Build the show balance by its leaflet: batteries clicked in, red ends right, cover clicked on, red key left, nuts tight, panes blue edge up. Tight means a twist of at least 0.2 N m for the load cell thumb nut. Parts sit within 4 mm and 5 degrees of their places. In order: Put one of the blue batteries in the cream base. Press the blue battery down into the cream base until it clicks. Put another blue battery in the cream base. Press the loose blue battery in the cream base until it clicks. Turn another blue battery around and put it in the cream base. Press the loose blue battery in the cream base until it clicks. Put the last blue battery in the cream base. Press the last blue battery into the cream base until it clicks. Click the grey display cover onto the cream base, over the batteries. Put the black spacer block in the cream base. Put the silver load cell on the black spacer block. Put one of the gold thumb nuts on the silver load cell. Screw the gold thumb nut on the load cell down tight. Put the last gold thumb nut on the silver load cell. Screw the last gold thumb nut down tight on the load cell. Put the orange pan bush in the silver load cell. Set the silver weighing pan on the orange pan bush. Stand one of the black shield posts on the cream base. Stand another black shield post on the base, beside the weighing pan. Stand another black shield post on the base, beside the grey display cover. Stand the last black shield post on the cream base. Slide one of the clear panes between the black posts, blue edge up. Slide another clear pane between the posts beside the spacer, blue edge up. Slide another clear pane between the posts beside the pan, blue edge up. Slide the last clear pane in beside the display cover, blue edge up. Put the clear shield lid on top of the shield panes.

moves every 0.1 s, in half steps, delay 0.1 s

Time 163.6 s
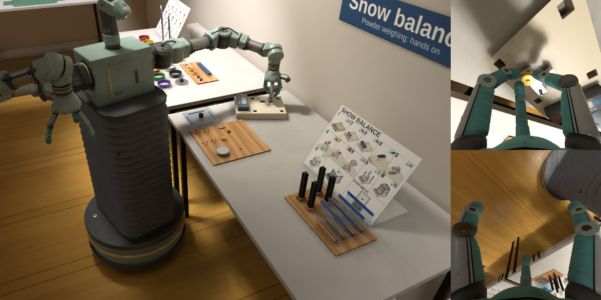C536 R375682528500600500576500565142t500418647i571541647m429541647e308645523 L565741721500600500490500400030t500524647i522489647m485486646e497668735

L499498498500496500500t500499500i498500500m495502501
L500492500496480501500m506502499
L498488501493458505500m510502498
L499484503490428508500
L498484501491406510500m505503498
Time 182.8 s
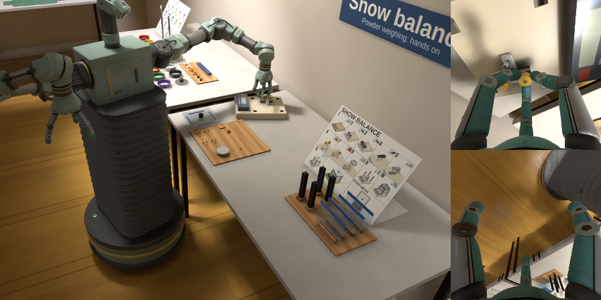C536 R375682528500600500576500565142t500418647i571541647m429541647e308644523 L554740720499600500405499470020t500517646i516491646m484492646e491658740

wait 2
Lt500499499i496501498m505500498
Lt500501500i500501500m500501500
Lt500502500i501499500m499499500
Lt500503500i502498500m498498500
L500498500i502498500
Li502499500
L498496501497484497500m499499500e494508506
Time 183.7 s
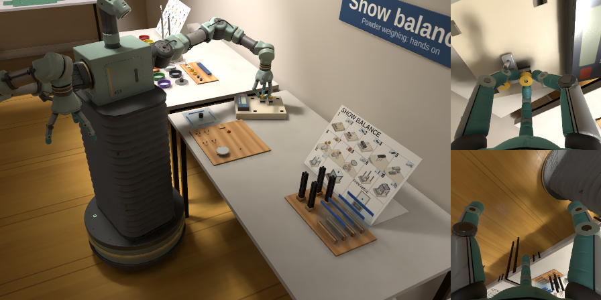C536 R375682528500600500576500565142t500418647i571541647m429541647e308644523 L554740720500600500405499470026t500521646i518490646m481491646e491658740

L496490501494454494500
L494486502490418491500
L494486502489388493500t500501500m499499500
L496490501488370496500i500499500
L497492499489362500500t500502501m500498500e492502507
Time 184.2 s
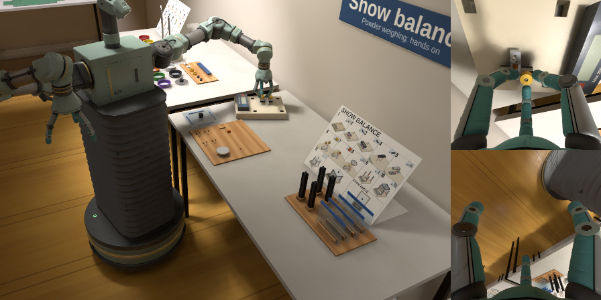C536 R375682528500600500576500565142t500418647i571541647m429541647e308644523 L554739720505600496430500429027t500521646i519489646m480490646e487658744

L497496499491358503500i501499500e494510506
L498496501489358506500m500499500
L498496501490358508500
L496498501490358508500
L496498499490358508500
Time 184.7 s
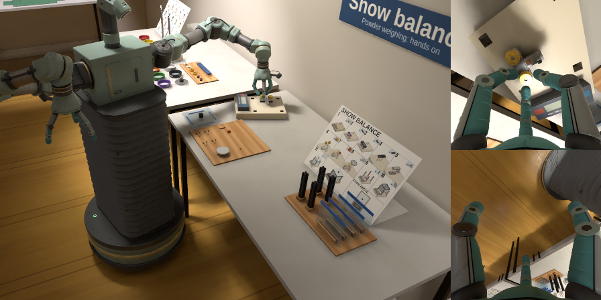C536 R375682528500600500576500565142t500418647i571541647m429541647e308644523 L554738720507600495527493404030t500523647i520488646m480489646e486659744

L497496499490358508500e498506501
L498496501490358508500
L498496501492358507500e497514503
L498496501492358507500
L497496499492358507500
